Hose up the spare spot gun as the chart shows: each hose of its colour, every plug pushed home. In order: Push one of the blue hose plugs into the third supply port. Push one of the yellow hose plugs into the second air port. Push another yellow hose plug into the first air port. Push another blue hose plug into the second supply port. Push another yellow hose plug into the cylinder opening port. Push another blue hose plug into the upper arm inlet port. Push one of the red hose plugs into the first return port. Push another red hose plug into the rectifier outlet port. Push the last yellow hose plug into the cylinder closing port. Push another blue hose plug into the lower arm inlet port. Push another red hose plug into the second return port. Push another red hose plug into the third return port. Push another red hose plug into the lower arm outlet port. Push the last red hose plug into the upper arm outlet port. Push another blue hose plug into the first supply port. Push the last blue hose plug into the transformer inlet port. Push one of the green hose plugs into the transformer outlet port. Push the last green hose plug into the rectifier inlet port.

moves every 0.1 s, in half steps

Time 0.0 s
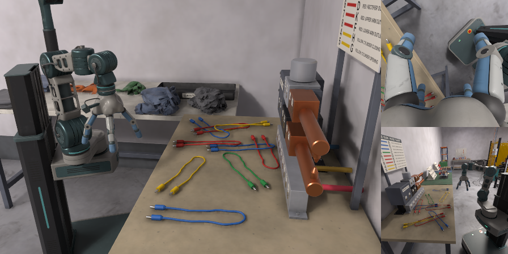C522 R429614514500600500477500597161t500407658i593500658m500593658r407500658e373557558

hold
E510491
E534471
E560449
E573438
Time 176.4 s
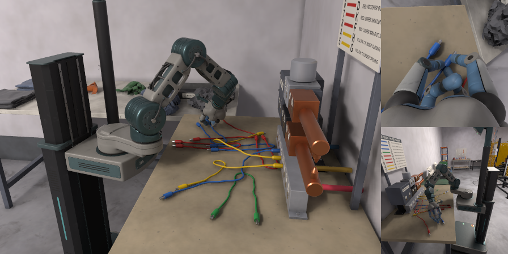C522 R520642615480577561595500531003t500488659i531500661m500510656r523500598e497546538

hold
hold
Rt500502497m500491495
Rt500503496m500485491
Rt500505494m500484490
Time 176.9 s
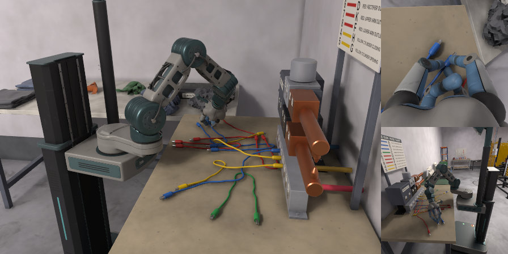C522 R520642615480577561595500531003t500487658i528500660m500509656r523500598e497546538

Rt500508493m500484490
Rt500512492i497500499m500484490
Rt500517493i496500500m500484490
hold
hold
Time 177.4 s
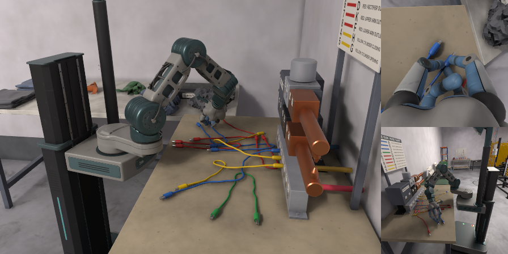C522 R520642615480577561595500531003t500488658i527500660m500509656r523500598e497546538

hold
R500492500
R499482498
R500466496500502500500
R503452492498508501500
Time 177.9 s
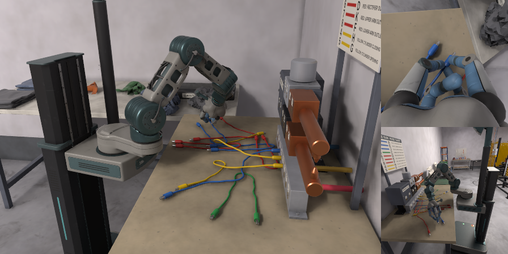C522 R520638615481577561595500530003t500488658i527500661m500509656r523500598e496544537

R508444479493522499500
R513442465490536498500
R517444452486550498500
R524446443482560499500
R525446440481564502500
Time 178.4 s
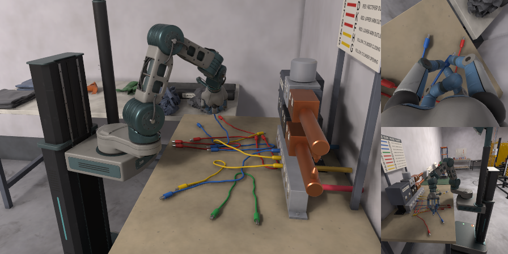C522 R525622603506584554599500488003t500488659i527500661m500509656r523500598e479533527

R526448437480564505500
R528454436481564507500
R530462436485562507500
R530474431489558505500
R531488424493554503500
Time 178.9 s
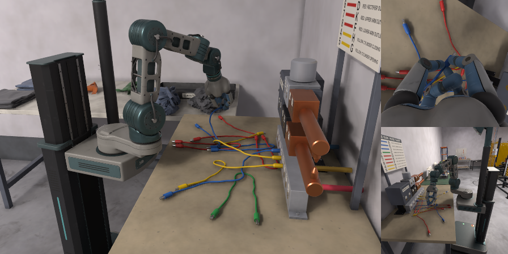C522 R533612585527590534578501437003t500488658i526500661m500510656r523500598e465529519

R532498421496552502500
R534502420498550501500
R534504420498548501500
R534506420497548499500
R533506419497550499500
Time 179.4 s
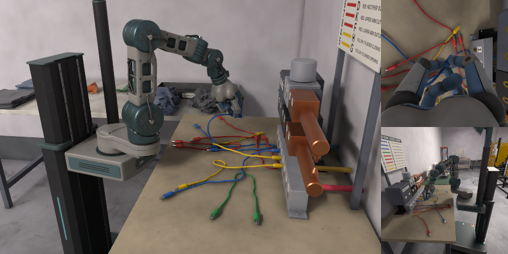C522 R542613563538591518542500409003t500488658i526500661m500510656r523500598e461528514

R532506421499550498500
R531514435501548493500
R530526451501546484500
R527542477500542471500
R523556498499540461500
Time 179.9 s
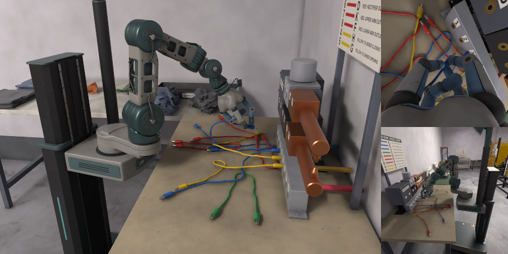C522 R551620549555584500500500400003t500488658i526500660m500510656r523500598e463528516

R526560512498532459500
R530558517496524462500e559522589
R536550510496514473500t500504498i496500499m500489495
R539542504498506486500t500506497i495500499m500486492
R541534498t500509496i494500499m500485491
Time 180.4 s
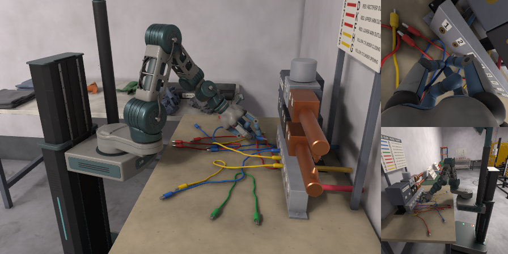C522 R561633550571569488483500401003t500487659i523500660m500509656r523500598e476534534

R539530498499500498500t500512495i494500499m500484490
R528522498t500514493i494500499
R517514499t500517492
R507506501
hold
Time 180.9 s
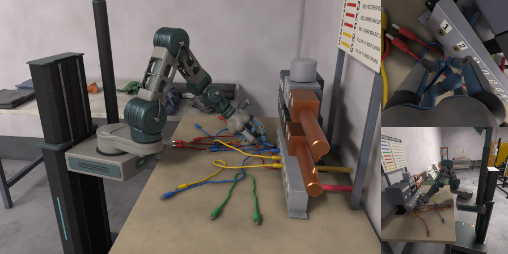C522 R566637550572569488483500401003t500489659i519500660m500511657r523500598e483537537

hold
R500500500
hold
hold
R502500499500496491500
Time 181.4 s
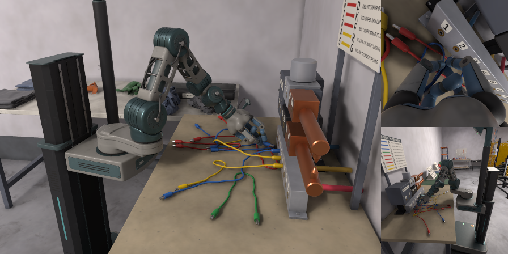C522 R566637550572568488484500401003t500489659i519500660m500511657r523500598e483537537

R505500497499488478500
R507500497497482470500
R508500498496480469500
R504500500498484477500
hold
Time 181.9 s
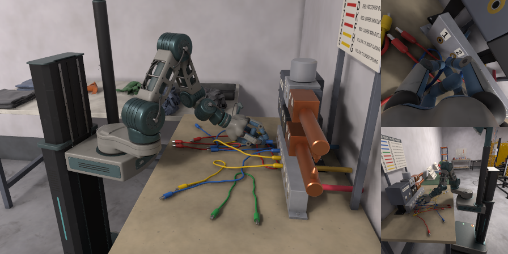C522 R568637549586550498498500400003t500489659i519500660m500511657r523500598e485542542

R500500500
hold
hold
R503504496
R504508494
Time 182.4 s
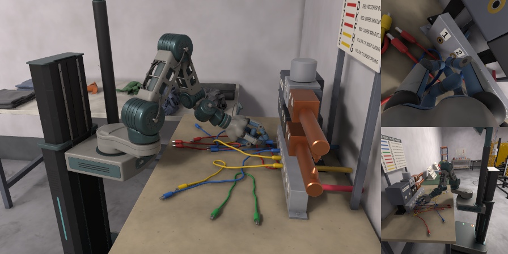C522 R568637549587550498498500400003t500489659i519500660m500511657r523500598e486543542

R506508493
R506506495
R507504497
R505504497
R504500500
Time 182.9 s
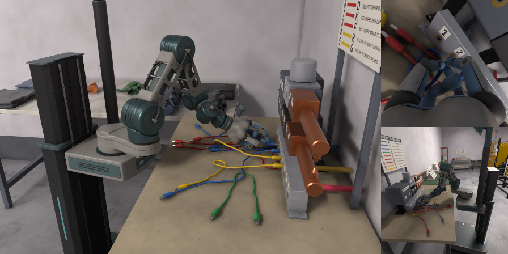C522 R570639548586550498498500400003t500489659i519500660m500511657r523500598e487544542

R504498500
hold
hold
hold
R504498500501502502500
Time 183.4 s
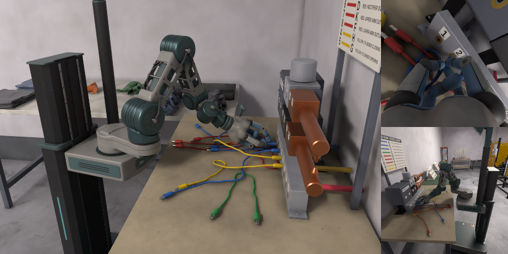C522 R571639548586550498498500400003t500489659i519500660m500511657r523500598e488544542

R509496500502504504500
R515496500502504504500
R523498498
R529500495t500503497m500488494
R529500495t500504495m500485492
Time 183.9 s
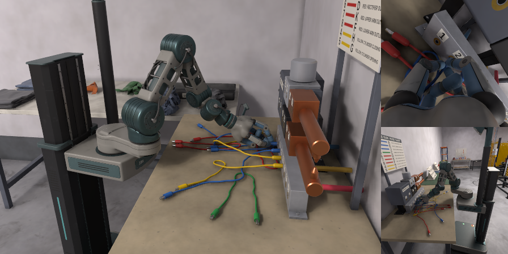C522 R573638548585553497496501400003t500489659i518500659m500511656r523500598e489543540

R531500496499502498500t500505494m500485491
R534500497t500508493m500485491
Rt500513494
Rt500517494m500488494
hold
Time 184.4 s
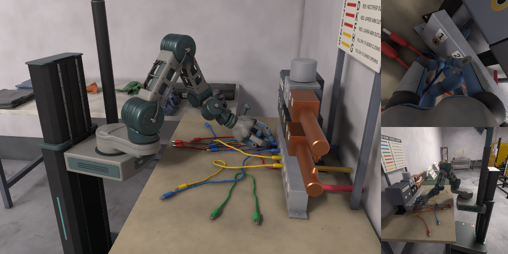C522 R574638548585553496495500400003t500487657i519500660m500509655r523500598e489543540

hold
Rt500505500m500491498
Rt500506499m500492499
R527502496t500509498
R522502499t500513495m500492499
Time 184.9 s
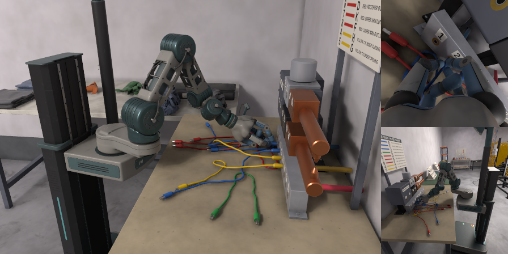C522 R574638548585553496495500400004t500486660i519500660m500508655r523500598e489543540

R515502500t500517492m500491498
R507500501t500520489m500490497
R501500502
R496502502
hold
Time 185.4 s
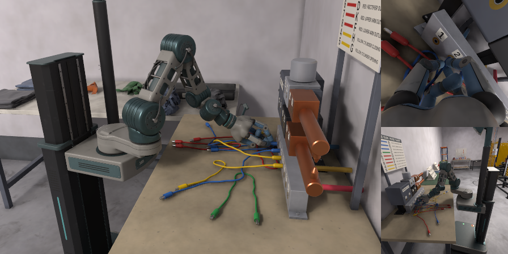C522 R573638548585552496495500400003t500487660i518500660m500509657r523500598e488543541

R498502501t500506495m500494495
Rt500508493m500493495
Rt500507493
Rt500511491m500488493
Rt500491498i508500500m500508500
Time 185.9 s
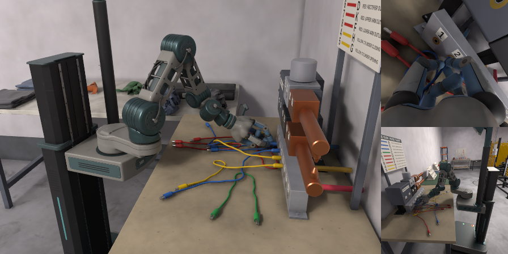C522 R573638548585552495494500400003t500487657i518500659m500508656r523500598e488543541

Rt500489498m500508500
Rt500488498i508500499
Rt500492502i507500500m500508500
Rt500499502i504500499m500508501
Rt500502502i502500499m500506501
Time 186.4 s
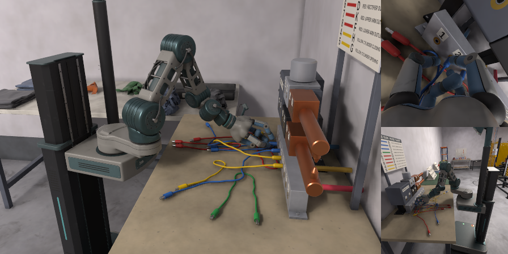C522 R572638548585552496495500400026t500474657i528500659m500519656r523500598e488543541

hold
Rt500502500m500501501
hold
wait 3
R501498502501506511500
R503496501501512522500
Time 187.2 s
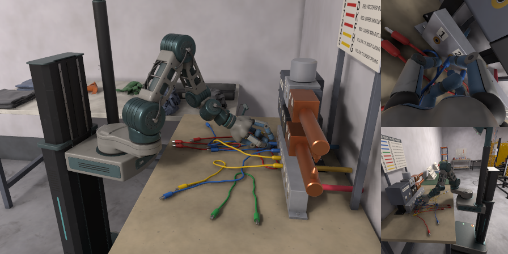C522 R572638548584554494493500400026t500478657i528500658m500522657r523500598e488542541

R502496504503514525500
R502496504502514523500
R501498502500510515500
R500498500501504506500
hold
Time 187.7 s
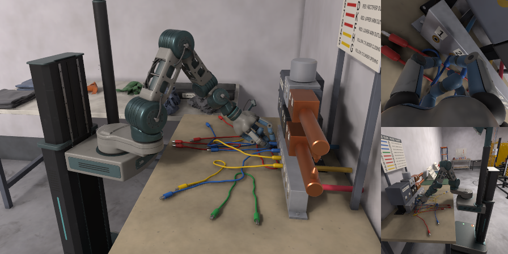C522 R572638549573567488484500401026t500478657i528500658m500522657r523500598e487539538

hold
hold
Rm500498500
Rt500512501m500491500
hold
Rt500511500m500490499
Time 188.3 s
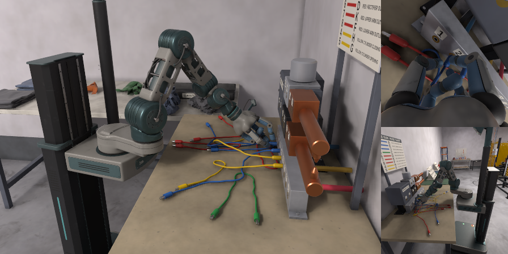C522 R572638549573567488484500401012t500486658i528500658m500517658r523500598e487539538

Rm500488496
Rm500489496
Rt500502499m500489495
Rt500503499m500485492
Rt500505498m500484490
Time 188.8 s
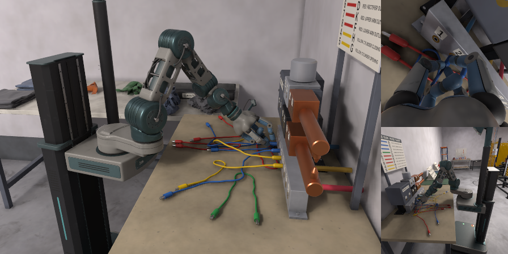C522 R572638549573567488484500401002t500489658i528500658m500509657r523500598e487539538

Rt500506497m500484490
Rt500508496m500484490
Rt500510495m500484490
Rt500511495
hold
R502500499
R506500499
R512500497
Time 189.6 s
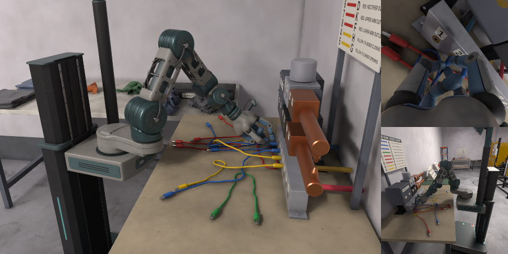C522 R573638549573567488484500401000t500490658i528500658m500509656r523500598e487539538

R518500496t500501499m500493496
R524498495m500488493
R531498495t500502498m500484490
R535498495t500504498m500484490
R535498495t500507497m500484490
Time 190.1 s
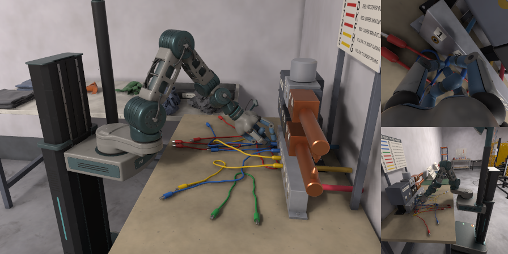C522 R574638548572568488484499401001t500487658i528500658m500508655r523500598e488539538

R536498497t500510497
hold
R535498495
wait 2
R531498495
R524498495
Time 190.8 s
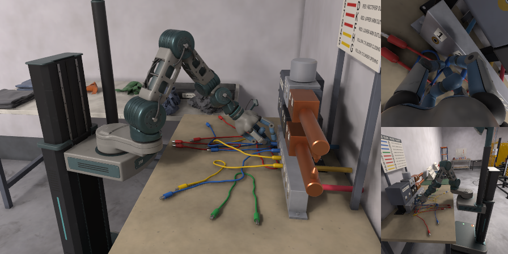C522 R574638549572568488484500401001t500489658i528500658m500509655r523500598e488539537

R514500496
R504500498
R499500498t500502499m500493498
R496500500t500504497m500489496
Rt500506496m500488495
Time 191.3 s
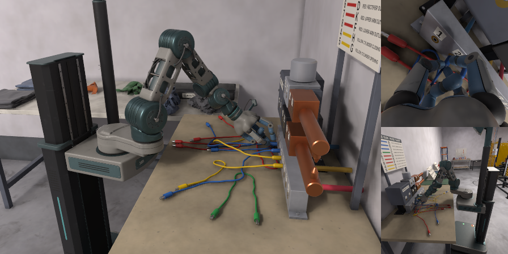C522 R573638548573567488484500401002t500487659i528500658m500508656r523500598e487539538

Rt500509494m500486493
Rt500512492m500484490
Rt500515491
hold
R500500500500498500500
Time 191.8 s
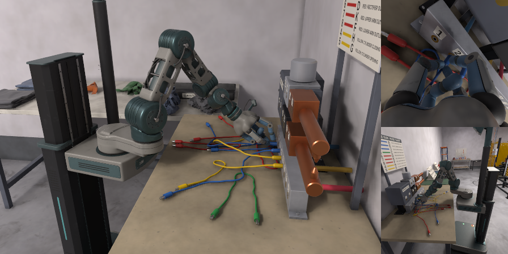C522 R573638548573567488484500401000t500487658i528500658m500506655r523500598e487539538

R499502498499496498500
R503502496500494496500
R507500497
R512500497499498498500t500505499m500497497
R514498496t500508498m500495495
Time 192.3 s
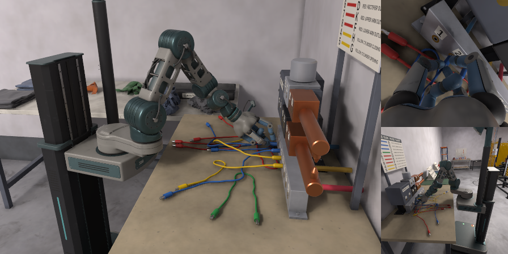C522 R573638548575566490487500401001t500487658i528500658m500507655r523500598e487539537

R518498496t500512498m500493495
R521498493t500514496m500488492
R522498494t500514495m500485491
R523500494t500512493m500485491
R523500494
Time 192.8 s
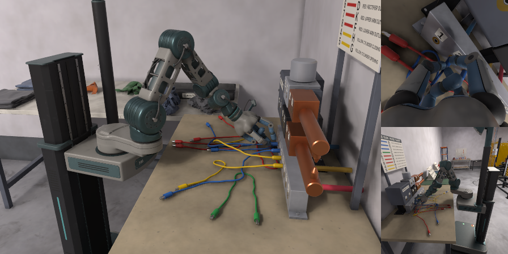C522 R574638548574566490487500401000t500492659i528500658m500511656r523500598e488539537

hold
hold
R515500493501500497500
R515500489
R514500487
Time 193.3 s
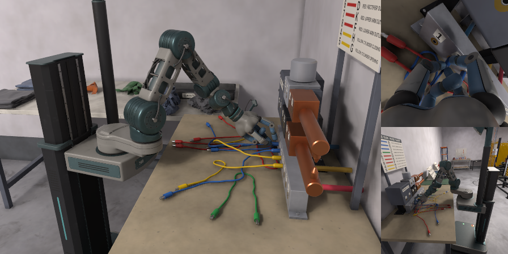C522 R575638548575566491488500401000t500491659i528500658m500510655r523500598e488539536

R514500487
R515500489
R514500491
R515498493
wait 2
R515502493
